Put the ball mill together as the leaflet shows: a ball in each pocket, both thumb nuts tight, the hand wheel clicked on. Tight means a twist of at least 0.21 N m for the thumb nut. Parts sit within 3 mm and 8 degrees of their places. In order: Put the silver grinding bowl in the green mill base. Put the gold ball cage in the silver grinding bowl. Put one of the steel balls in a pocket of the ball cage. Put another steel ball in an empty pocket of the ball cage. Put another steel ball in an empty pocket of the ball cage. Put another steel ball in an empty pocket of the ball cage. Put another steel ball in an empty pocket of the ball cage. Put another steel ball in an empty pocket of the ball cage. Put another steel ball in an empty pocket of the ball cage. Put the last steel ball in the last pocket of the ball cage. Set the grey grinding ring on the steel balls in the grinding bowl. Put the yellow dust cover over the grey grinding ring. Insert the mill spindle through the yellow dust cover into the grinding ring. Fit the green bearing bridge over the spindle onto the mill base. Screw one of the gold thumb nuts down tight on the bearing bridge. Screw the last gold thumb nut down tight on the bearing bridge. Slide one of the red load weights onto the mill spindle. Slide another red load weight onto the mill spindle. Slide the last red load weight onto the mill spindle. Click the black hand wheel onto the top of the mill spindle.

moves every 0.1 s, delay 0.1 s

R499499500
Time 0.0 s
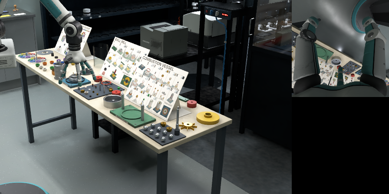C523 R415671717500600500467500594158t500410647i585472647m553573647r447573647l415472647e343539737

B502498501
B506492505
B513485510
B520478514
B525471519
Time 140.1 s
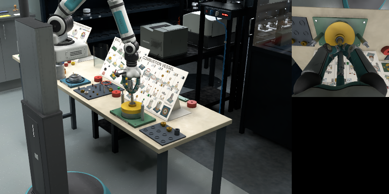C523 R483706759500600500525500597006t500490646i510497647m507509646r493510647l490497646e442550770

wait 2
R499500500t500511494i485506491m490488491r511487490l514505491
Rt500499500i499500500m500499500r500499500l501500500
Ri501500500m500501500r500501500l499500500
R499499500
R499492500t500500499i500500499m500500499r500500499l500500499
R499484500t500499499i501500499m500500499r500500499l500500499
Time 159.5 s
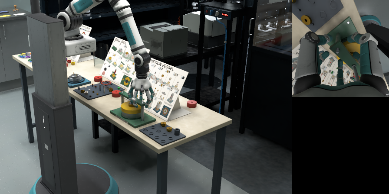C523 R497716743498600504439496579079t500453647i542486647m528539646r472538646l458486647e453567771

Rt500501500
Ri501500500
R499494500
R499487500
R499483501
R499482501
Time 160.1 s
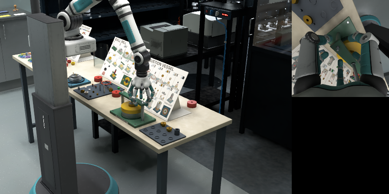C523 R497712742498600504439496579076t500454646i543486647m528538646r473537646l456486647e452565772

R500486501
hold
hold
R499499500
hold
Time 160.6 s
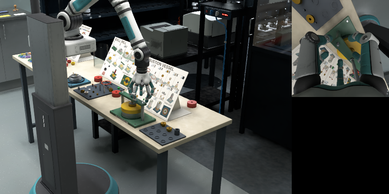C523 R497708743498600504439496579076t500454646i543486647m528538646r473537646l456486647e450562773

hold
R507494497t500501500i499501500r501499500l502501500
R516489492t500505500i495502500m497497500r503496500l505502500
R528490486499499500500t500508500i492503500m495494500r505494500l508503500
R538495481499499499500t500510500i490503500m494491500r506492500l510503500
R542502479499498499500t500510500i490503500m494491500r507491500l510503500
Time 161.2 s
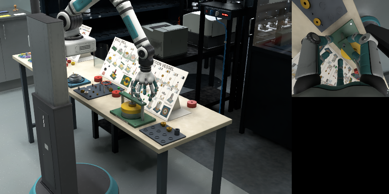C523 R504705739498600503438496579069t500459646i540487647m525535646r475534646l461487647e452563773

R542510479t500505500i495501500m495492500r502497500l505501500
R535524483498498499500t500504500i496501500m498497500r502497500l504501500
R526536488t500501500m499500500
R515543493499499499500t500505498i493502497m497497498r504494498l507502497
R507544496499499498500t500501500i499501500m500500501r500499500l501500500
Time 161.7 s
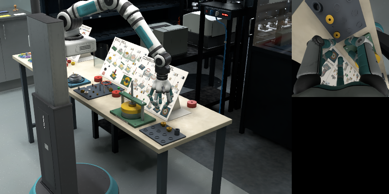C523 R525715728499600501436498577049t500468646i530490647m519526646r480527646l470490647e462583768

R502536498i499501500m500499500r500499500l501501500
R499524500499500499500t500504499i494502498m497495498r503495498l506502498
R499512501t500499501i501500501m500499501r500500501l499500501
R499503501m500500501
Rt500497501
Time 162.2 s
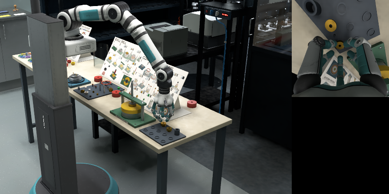C523 R527732727499600500435499576040t500472646i525492645m517523645r483522645l475492645e466597766

hold
hold
Rl499500500
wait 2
R499508501t500504500i496501500m498497500r503497500l504501500
R499517501t500507500i493502500m496495500r505494500l508502500
R499519501t500510500i490503500m494492500r506492500l510503500
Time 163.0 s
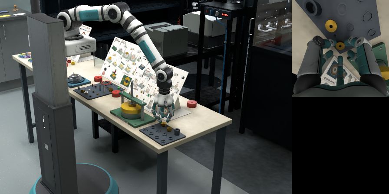C523 R527733727500600500435500576044t500470647i528491647m518524647r482524647l471491647e466598766

R500514501t500505500i494502500m497496500r503495500l506502500
R499507501t500505500i494502500m497496500r503495500l506502500
Rt500502499i497501499m498498499r502498499l503501499
R499499500t500506497i491503495m495493496r506493495l509503495
Rt500511494i485505491m491488492r509487491l515505491
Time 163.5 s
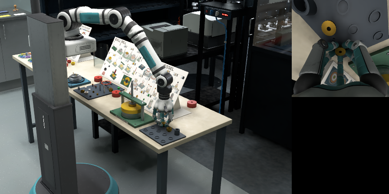C523 R527740727500600500435500576027t500478647i520494648m513518647r487517647l480493647e467603765

R499497500t500512493i483505489m490486490r510485489l517506489
R499488501r509486491l516505491
R499477502500499500500t500511494
R500465509i484505491m491487492
R500457518500498500500m492487492l515506491
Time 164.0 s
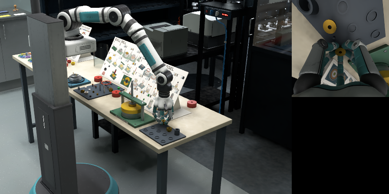C523 R527735728500600500435500576024t500480646i518494646m511516645r489516646l482494646e467599766

R499457530500497500500
R498463538500497500500
R496469543500498500500
R493474546500497501500
R488478547501497501500
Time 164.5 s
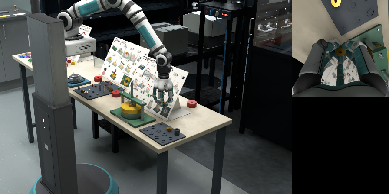C523 R527715744501600499432501573024t500480646i518494646m511516645r489516646l482494646e464577776

R483480546501497500500
R476483544501496500500
R470485541501496500500
R463487535500497501500
R457489528500497501500
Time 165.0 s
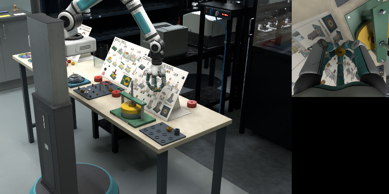C523 R516705769500600500427500568024t500480646i518494646m511516645r489516646l482494646e458561790

R452491520501496500500
R448492513501496500500
R447495507
R447498502500498501500
R448502497500497501500
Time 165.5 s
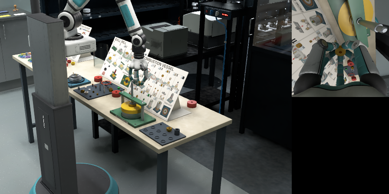C523 R490701780500600500423500564024t500480646i518494646m511516645r489516646l482494646e446547795

R453506495m493486492r508486491
R467511496500499500500
R482514497500499500500
R493510499
R498503500
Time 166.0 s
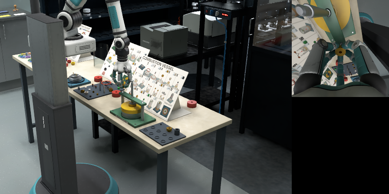C523 R470705778500600500421500561024t500480646i518494646m512516645r489516645l482494646e441546791

hold
hold
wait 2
R500499500
hold
hold
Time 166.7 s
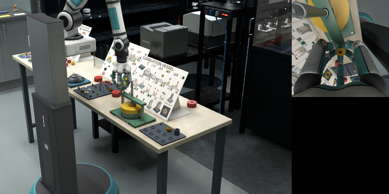C523 R469706778500600500421500561024t500480646i518494646m512516645r489516645l482494646e442546790

hold
Ri484506491r507485492
hold
R500500500
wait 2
R499499500
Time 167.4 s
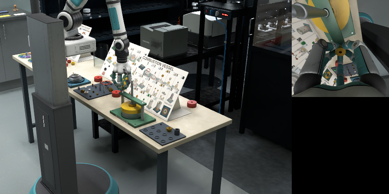C523 R469706778500600500421500561024t500480646i518494646m512516645r488516646l482494646e442546790

hold
R499500500
R499502500
R500504500500500501500
R500504501
R499504501
R499503500
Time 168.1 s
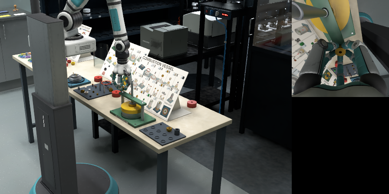C523 R469708778499600500421499561024t500480646i518494646m512516645r488516646l482494646e444548790

R499503500
R499504500
R499503500
R499501500
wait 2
R499500500500522500500
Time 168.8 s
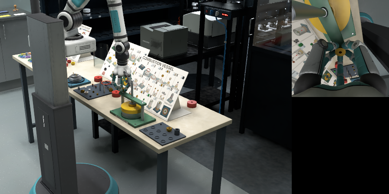C523 R469710778499600500421499561024t500480646i518494646m512516645r488516646l482494646e445549789

R499500500500544500500
R499501500500551500500
R499500500500551500500i485505491m494486492r508485491l516505490
R499500500500551500500
R499501500499552501500
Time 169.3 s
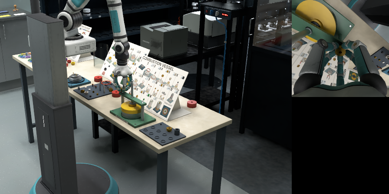C523 R469710778500600501481499598024t500480646i518494646m512516645r488516646l482494646e445549789

R499500500500552501500
R499500500500553500500
R499500500500552500500
R499500500500551500500
R499500500500551501500
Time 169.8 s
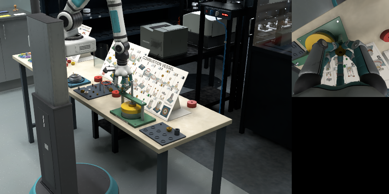C523 R469710778500600501571500570024t500480646i518494646m512516645r489516646l482494645e445549789

R499500500500552501500
R499500500499552500500
R499500500499551500500
R499500500500551500500
R499500500500552500500
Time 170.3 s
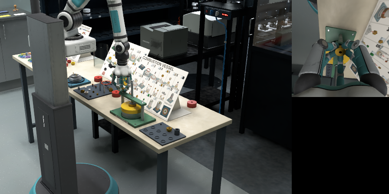C523 R469710778499600500598501479024t500480646i518494646m512516645r489516646l482494645e445549789

R499500500500552500500t500512494i484506491m493487493r506484491l515504492
R499500500500551500500
R499500500500551500500
R499501500499552500500
R499501500499552500500
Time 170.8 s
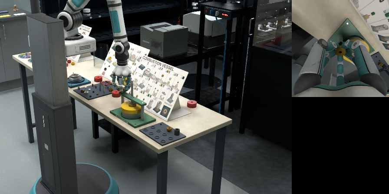C523 R469710778500600501537501407024t500480646i518494646m512516645r488516646l482494646e445549789

R499500500500552500500
R499500500500552500500
R500501500500551500500
R500501500500551500500
R499500500500552500500
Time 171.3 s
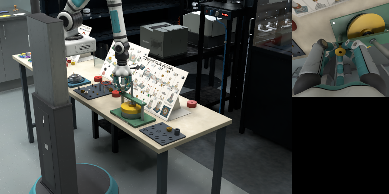C523 R469710778500600500442500418024t500480646i518494646m512516645r488515646l482493646e445549789

R499501500500552501500
R500501500500551501500
R500500500499551500500
R499500500499538500500
R499501500500517500500
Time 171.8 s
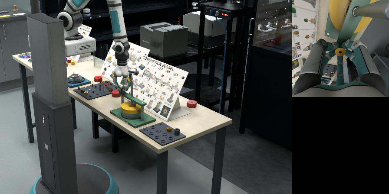C523 R469710778500600500400500503024t500480646i518494646m512516645r488515646l482493646e445549789

hold
hold
R499499500500500500500
hold
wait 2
R500500500500497500500t500510494i488505493m495490494r506488493l512505493
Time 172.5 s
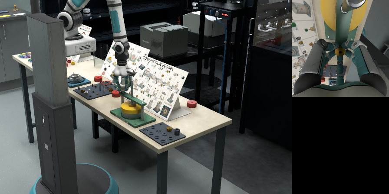C523 R469710778500600500402500519024t500479646i518494646m512516645r488515646l482493646e445549789

R500501500500495500500t500504498i495502498m498496498r502495498l505502498
R499501500500494500500t500499500i500499500m501500500r500501500l499500500
R499501500500491500500i500499500m501500500
R500501500500475500500t500499500i501499500m501500500r500501500l499500500
R500500500500458500500t500499500m501500500
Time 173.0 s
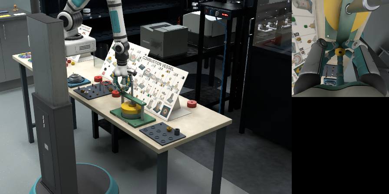C523 R469710778500600500400500504027t500478646i520493646m512517646r487517646l480492646e446549789

R499499500500451500500t500497500i502499500m502501500r498502500l498500500
R499499500500449500500i503499499m502502499r498503499l497500499
R500499500501449500500i503499499m502502500
R500498500501449500500t500499500i503499500m501502500r499502500l497499500
R499499500500449500500t500499500m501502501r499502501
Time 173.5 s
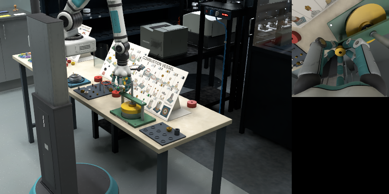C523 R469710778499600501438500421033t500475646i523492646m515519645r485519645l477492646e446549789

R499499500500449499500m501502501l498500501
R499499500501449499500t500499501i501500501r499502501
R499499500500449500500
R500499500500449500500
R500499500500450500500m500501500
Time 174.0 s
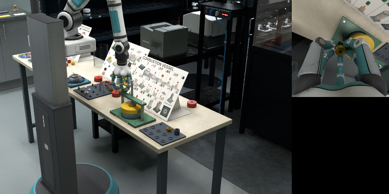C523 R469710778499600500531500405037t500474647i525492647m515521646r484521646l475492646e445549789

R499499500500450500500
R499499501501449500500
R499499500501449500500
R500500500500449500500
R500500500500449500500
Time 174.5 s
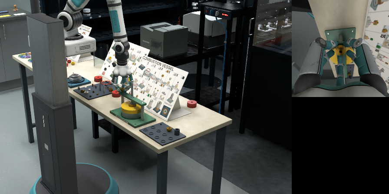C523 R469710778499600501596501472037t500474647i525492647m515522646r484522646l475492646e445549789

R499499500500449500500
R499499500500449500500
R499500501500449500500
R499500501501449500500
R499499500501449500500
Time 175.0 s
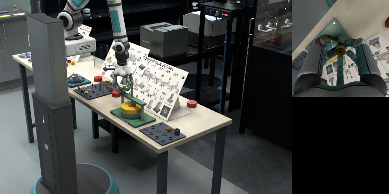C523 R469710778499600500577501564037t500474647i525492647m515522646r484522646l475492646e445549789

R500499500500450499500
R500499500500450499500
R499500500500449500500
R499500500500449500500
R499499500500449500500
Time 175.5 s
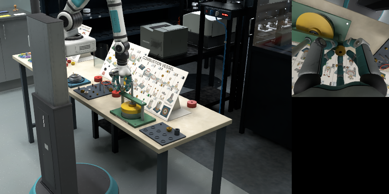C523 R469710778499600500490500599037t500474647i525492647m515522646r484522646l475492646e445549789

R500499500500449500500
R499500501501449500500
R499500501501463500500
R499499500500484499500
hold
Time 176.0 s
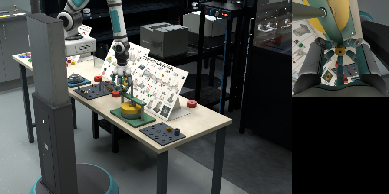C523 R469710778499600501420499561037t500474647i525492647m515522646r484522646l475492646e445549789

R500499500500500500500
R500500500
Rt500501500i499500500
R499499500500502500500t500505500i496501500m498497500r502497500l503501500
R499499500500504500500t500506500i495502500m497496500r503496500l504502500
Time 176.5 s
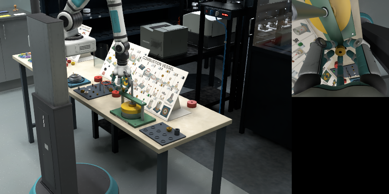C523 R469710778499600500420499560037t500474647i525492647m515522646r484522646l475492647e445549789

R499500500500505500500t500506500i495502500l505502500
R499500500500505500500i496502500m497496500r503496500l505502500
R499499500500517500500t500503498i497501498m498497498r502498498l503501498
R499499501500536500500t500506497i493502496m496494497r504494497l507502496
R499500500500548500500t500508496i491503495m494492495r505492495l510503495
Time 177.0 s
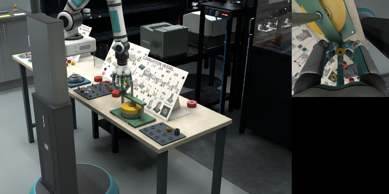C523 R469710778499600501436499577026t500480647i519494646m513517646r488518646l479494647e445549789

R499499500499551500500t500509495i489503494m492491494r506491494l511503494
R499499501499551500500t500512493i486504492m490488491r508488492l514504492
R499499501500551500500i485504492m489487491r509487492l515505492
R500498500500551500500
R500498500500551500500
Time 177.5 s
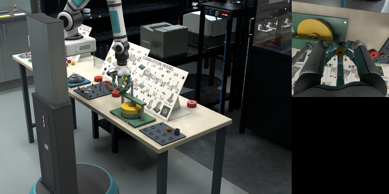C523 R469710778500600500528500596024t500481646i518495645m512516645r488516645l481494645e445549789

R500499500500551500500m489488491l514505492
R500499500500551500500
R500498500500551500500
R500498500500551501500
R500499500500551501500
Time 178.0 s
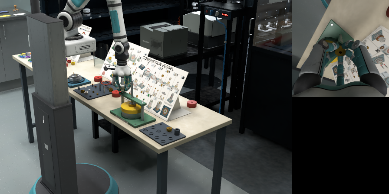C523 R469710778500600501595500531024t500481646i518495645m513516645r488516645l481494645e445549789

R500499500499550500500
R500498499499551500500
R500498499500551500500
R500499499500551500500
R499499499500551500500
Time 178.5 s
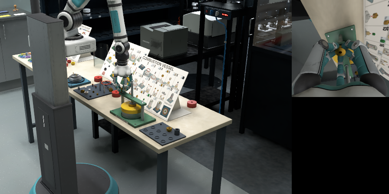C523 R469710778499600501579501439023t500481646i518494646m513516645r489516645l481493645e446549789

R499498499500551500500
R499499499499551500500
R499499499499551500500m488489492r507488493
R499498500500551500500
R499499499500551500500
